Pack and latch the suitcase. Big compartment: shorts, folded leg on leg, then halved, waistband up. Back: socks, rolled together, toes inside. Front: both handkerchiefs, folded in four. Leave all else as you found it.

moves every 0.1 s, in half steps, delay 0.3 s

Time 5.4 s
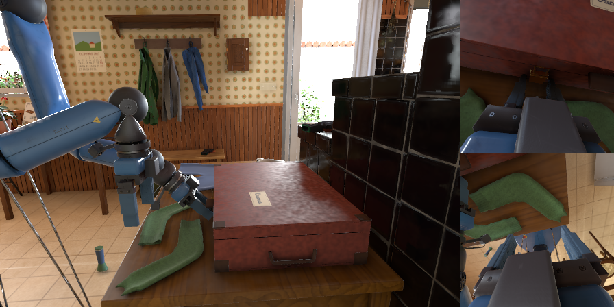C514 R447565380500600500500500400094e375525352 L483589428570571504505501400036e367527448

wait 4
L500498498501500504500
L496498499500500512500
L494498499499500518500
L492498499499500522500
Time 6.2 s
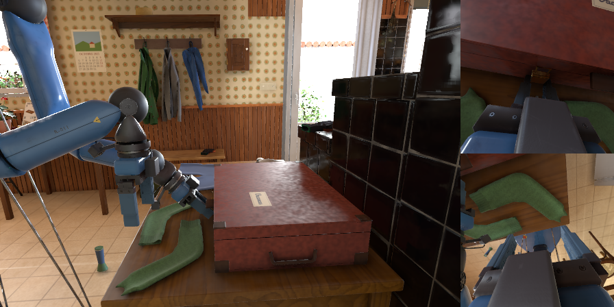C514 R447565380500600500500500400094e375525353 L482589429570571504505501400028e367527448

L492498499500500524500
L492496499499500522500
L494496499499500522500
L494496499499500522500
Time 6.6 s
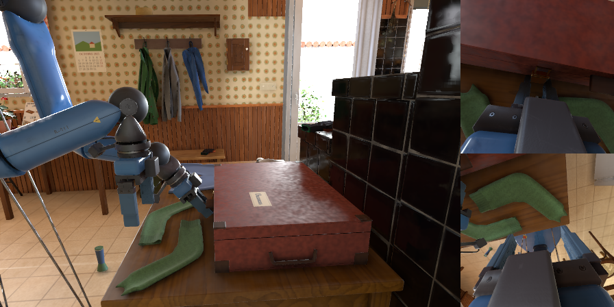C514 R447565380500600500500500400094e375525352 L481588428559581504505501400028e370526447

L494496499499500522500
L492496499497500523500
L492496499498500525500
L492496499500500524500
